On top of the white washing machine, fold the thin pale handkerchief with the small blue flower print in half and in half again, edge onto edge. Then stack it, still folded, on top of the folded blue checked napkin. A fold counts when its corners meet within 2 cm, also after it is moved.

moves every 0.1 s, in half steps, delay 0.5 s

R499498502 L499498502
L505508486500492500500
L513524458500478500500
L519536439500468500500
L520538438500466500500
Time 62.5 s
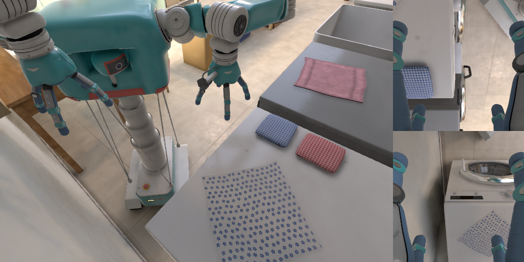C550 R429573332500600501600500508126t500427623i572500623m500572623r428500623e365512366 L514600362501600500400501493126t500573623i573500623m500427623r427500623e558557418

L519536439500466500500
R500496503 L519536439498466499500
L519538436497466500500
L520538438499466502500
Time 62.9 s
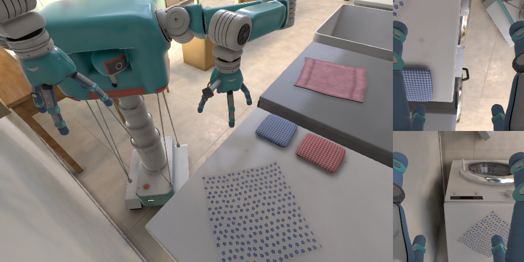C550 R429573332500600501600500508126t500427623i572500623m500572623r428500623e365512366 L515604356500600500402500482126t500573623i573500623m500427623r427500623e558561415

L519536439500466500500
L517534438498468499500
L519536439498468499500
L519538439500466500500
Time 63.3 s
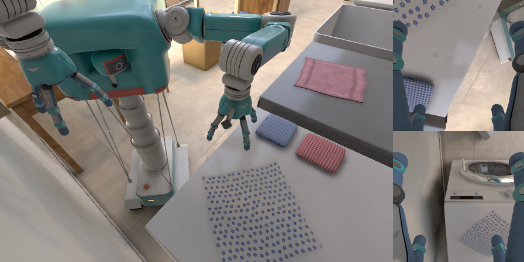C550 R429573332500600501600500508126t500427623i572500623m500572623r428500623e365512366 L520613342501600500410501456126t500573623i573500623m500427623r427500623e556570405

L518538441499466502500
L516536445497468500500
L514538454498476499500
L509540468
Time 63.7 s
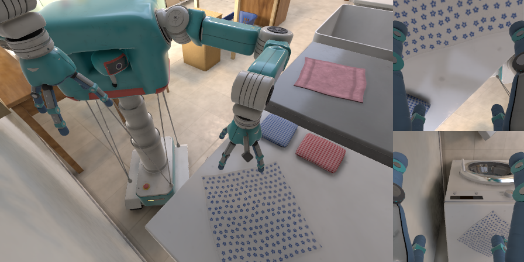C550 R429573332500600501600500508126t500427623i572500623m500572623r428500623e365512366 L524621328500600500424500435126t500573623i573500623m500427623r427500623e552577395

L506542478
L505544486
L504532490
L501512496
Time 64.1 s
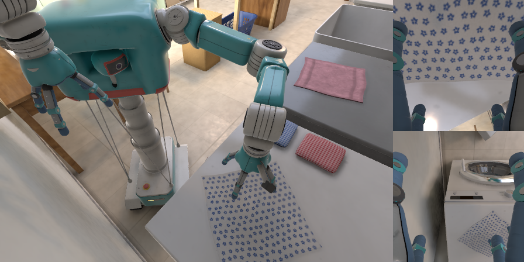C550 R429573332500600501600500508126t500427623i572500623m500572623r428500623e365512366 L528629316500600500441500420126t500573623i573500623m500427623r427500623e547582386

hold
L500496503
L500496503500498500500
hold
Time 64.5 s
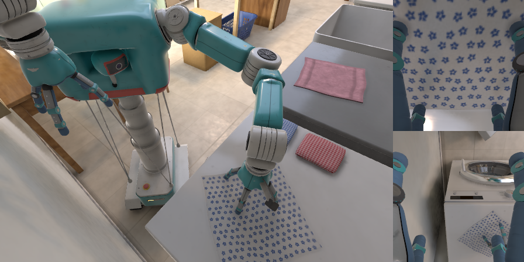C550 R429573332500600501600500508126t500427623i572500623m500572623r428500623e365512366 L530640311500600500444500417126t500573623i573500623m500427623r427500623e543587382

hold
L499502502
L499506502
L500508503
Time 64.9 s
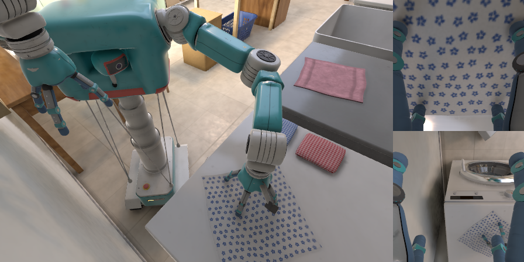C550 R429573332500600501600500508126t500427623i572500623m500572623r428500623e365512366 L530641310500600500444500417126t500573623i573500623m500427623r427500623e542588381

L499498502
L500496503
hold
hold
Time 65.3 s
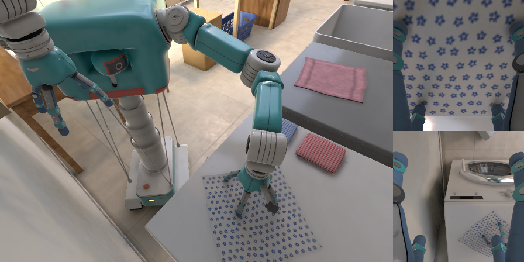C550 R429573332500600501600500508126t500427623i572500623m500572623r428500623e365512366 L530642310500600500445500417126t500573623i573500623m500427623r427500623e542588381

hold
L500498500
hold
L500502503
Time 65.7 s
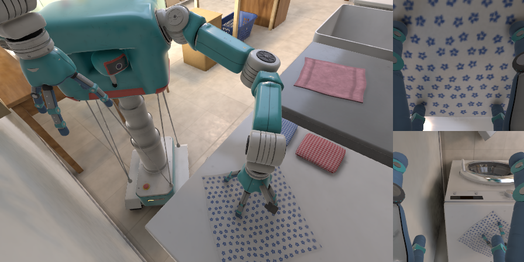C550 R429573331500600501600500508126t500427623i572500623m500572623r428500623e365512366 L530642310500600500445501417126t500573623i573500623m500427623r427500623e542588381

L500504503
L502506501
L502508501
L502510501
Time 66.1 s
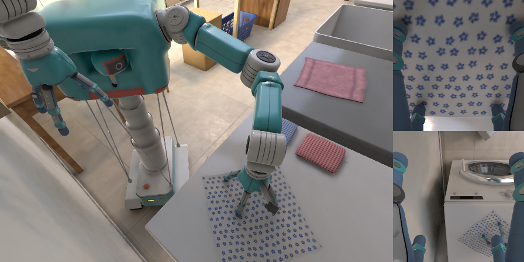C550 R429573332500600501600500508126t500427623i572500623m500572623r428500623e365512366 L530642310500600500445501417126t500573623i573500623m500427623r427500623e542588381

hold
L494510500499494502500m500501501
L487510499499486502500
L479510500500480503500m500502501
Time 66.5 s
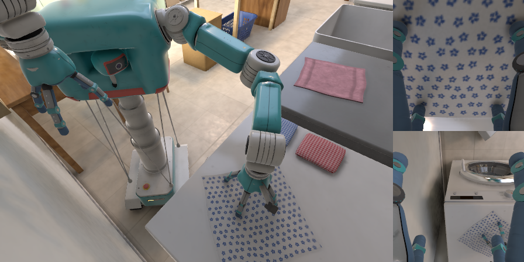C550 R429573332500600501600500508126t500427623i572500623m500572623r428500623e365512366 L530642310501600500445501417126t500573623i573500623m500427623r427500623e542588381

L473510497500474503500m500503501
L470510495500470503500
L467510495502468501500m500503501
L466510494502466501500i499500501
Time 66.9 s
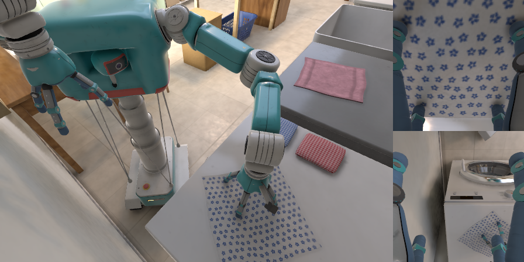C550 R429573332500600501600500508126t500427623i572500623m500572623r428500623e365512366 L529642310501600500448500415126t500573623i573500623m500426623r427500623e542588381

L464510495499464502500i498500501
L466510497499466502500
L464512498502468501500t500501500
L465512501502470501500m500503501
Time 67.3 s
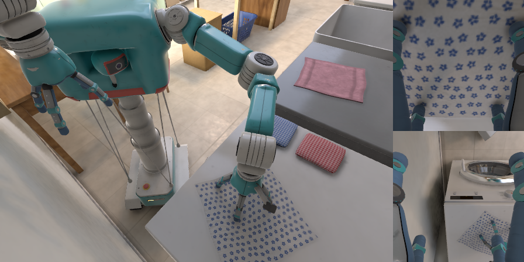C550 R429573332500600501600500508126t500427623i572500623m500572623r428500623e365512366 L524642309501600500465500406126t500572623i574500623m500427623r427500623e540589380

L466510505500474503500
L471510509500482503500i498500501
L472512513502488501500i497500501
L473512519
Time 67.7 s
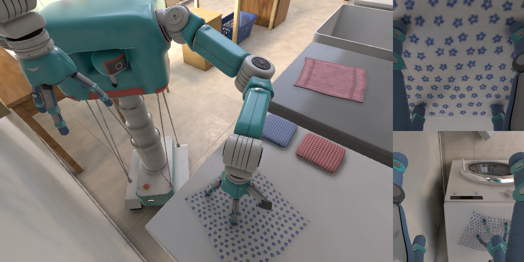C550 R429573332500600501600500508126t500427623i572500623m500572623r428500623e365512366 L517642307501600500490500401126t500572623i574500623m500427623r427500623e538590377

L475512523
L484512518
Lt500499500i497500501
Lm500501501
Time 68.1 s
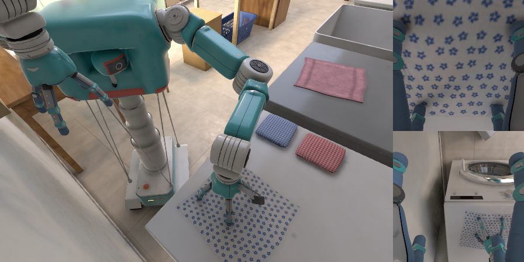C550 R429573332500600501600500508126t500427623i572500623m500572623r428500623e365512366 L511642308501600500506500400126t500573623i574500623m500428623r428500623e536592376

hold
L496512507i496500502
L491510511500498500500t500498500
L485512517500496500500
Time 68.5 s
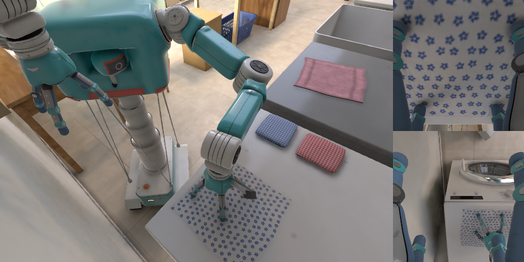C550 R429573332500600501600500508126t500427623i572500623m500572623r428500623e365512366 L507642310501600500507500400126t500574623i573500623m500428623r428500623e536592377

L479512521
L476510524500498503500t500499501
L476510524
L479512521i495500502
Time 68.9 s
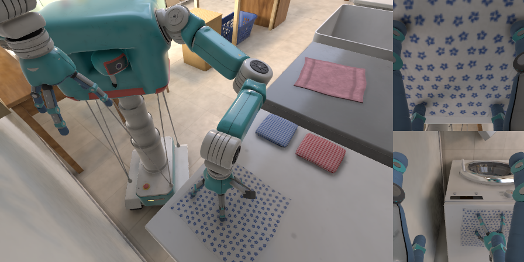C550 R429573332500600501600500508126t500427623i572500623m500572623r428500623e365512366 L507642311501600500508500400126t500573623i573500623m500427623r428500623e536592377

L481512518
L485512517
L489512512m500501500
hold
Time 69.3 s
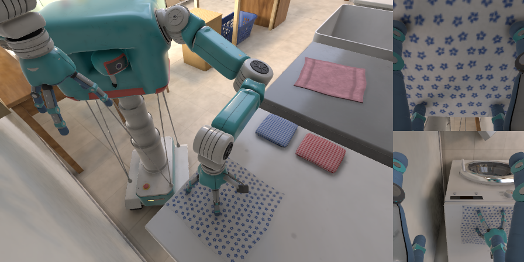C550 R429573332500600501600500508126t500427623i572500623m500572623r428500623e365512366 L503642314501600500509500400126t500573623i574500623m500428623r427500623e537593378

Lt500498501i494500502
hold
hold
R500490500e497494497 L496502505e503490503
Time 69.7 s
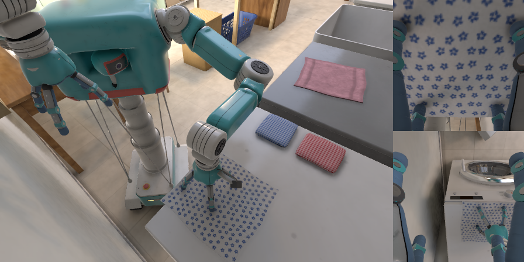C550 R429573332500600501600500508126t500427623i572500623m500572623r428500623e365512366 L500642317501600500510500400126t500573623i574500623m500428623r427500623e537594379

R500474500e495484493 L496486505m500501501e504466501
R499460502e494472492 L497468503e504450501
R499458504e494468492 L500458503t500500499i501500500m500499500e504444501
R500466503e495476490 L500466503i503500499e503454500
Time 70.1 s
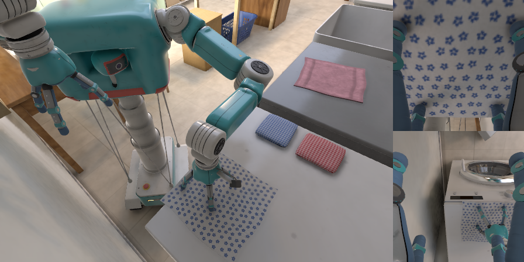C550 R429573332500600501600500508126t500427623i572500623m500572623r428500623e365512366 L500642317501600500510500400126t500573623i573500623m500427623r427500623e537594379

R502484501e498492490 Lt500501500i504500499e501472498
Re498502493 L500496500t500501500
hold
hold
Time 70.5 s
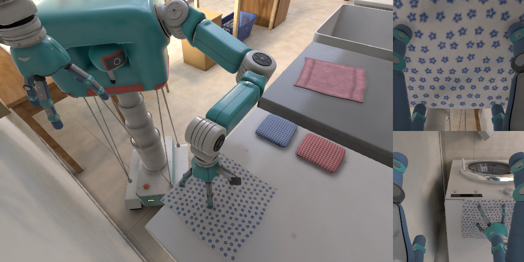C550 R429567332500600501600500508126t500427623i572500623m500572623r428500623e365508365 L499638317500600500510500400126t500571624i568500625m500428624r427500623e538587379

hold
hold
Li503500498r497500499
Li509500495r490500495
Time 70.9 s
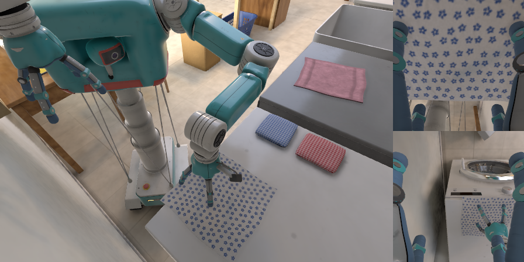C550 R429564331500600501600500508126t500427623i572500623m500572623r428500623e364506363 L499635317500600500510500400126t500572623i573500624m500427623r427500623e538580379

Li517500490r485500492
Li514500492r487500492
Li511500493r489500493
Li510500493r490500492
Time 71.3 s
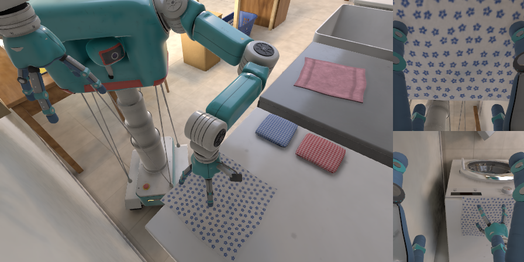C550 R429564332500600501600500508126t500427623i572500623m500572623r428500623e364506363 L499635317500600500510500400126t500572623i573500623m500427623r427500623e538580379

Lr492500494
hold
L500496503t500498500m500502500
L501494520495492496500t500489500m500511500
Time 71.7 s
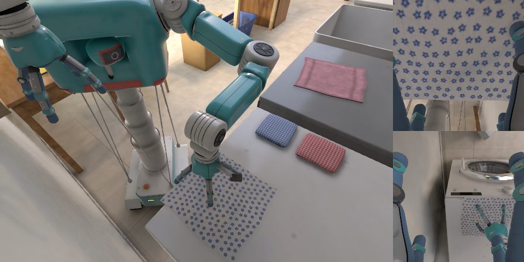C550 R429564332500600501600500508126t500427623i572500623m500572623r428500623e364506363 L499635317500600500510500400126t500573623i588500615m500427623r413500616e539580379

L503490540488484492500t500488500m500511500
L503488548483480493500t500489500m500510499
L503488551483480493500t500493500m500509499
L503488551484480491500t500495500m500510500
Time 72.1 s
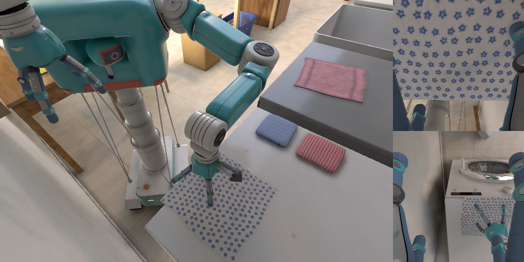C550 R429564332500600501600500508126t500427623i572500623m500572623r428500623e364506363 L499635317500600500510500400126t500572623i595500610m500427623r405500610e539580379

L503488548485480492500t500495500m500511500
L503490548485480492500t500494500m500512500
L504492546484480491500t500493500m500511500
L501500541484480488500t500493500m500512500
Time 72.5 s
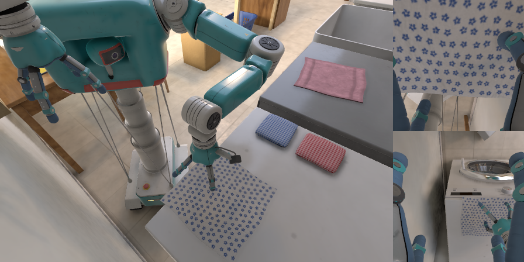C550 R429564332500600501600500508126t500427623i572500623m500572623r428500623e364506363 L500633325505599490521490403105t500559623i595500610m500441624r405500609e543580384

L498510536484478488500t500493500m500512500
L496514531485478487500t500493500m500512500
L498516530483480485500t500493500m500512500
L498518530483480485500t500488500m500506500
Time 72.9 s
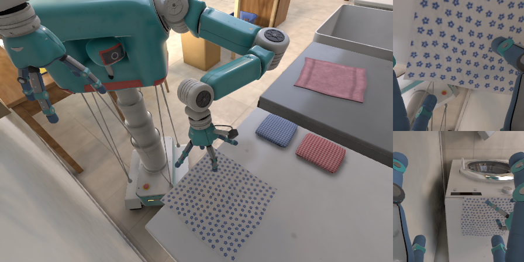C550 R429564332500600501600500508126t500427623i572500623m500572623r428500623e364506363 L501631335513597480534476409085t500552624i595500610m500454623r405500609e549578392

L498518530483478485500t500488500m500505500
L496516529483480485500t500488500e484528488
L496516529483480485500t500495498i501500499m500510497e483520483
L496516529483478485500t500498500i502500498m500501500e484516478
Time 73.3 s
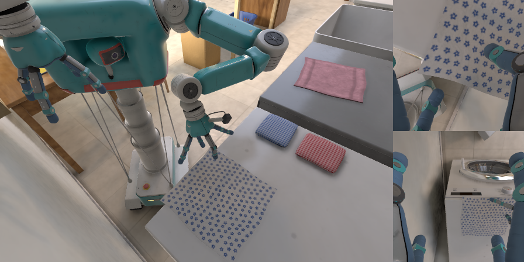C550 R429564332500600501600500508126t500427623i572500623m500572623r428500623e364506363 L501633343526592471546461420063t500543624i595500610m500467624r405500609e550581395

L496516529483478485500t500498500e477518475
L498510520488486489500e483516485
Lm500498500e495506496
hold
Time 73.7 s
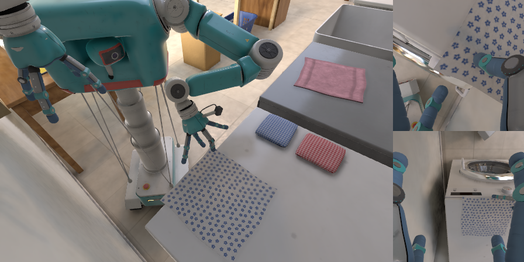C550 R429564332500600501600500508126t500427623i572500623m500572623r428500623e364506363 L500637349541584464552446434042t500529624i595500610m500473623r405500609e547587394

hold
R499498502
hold
hold
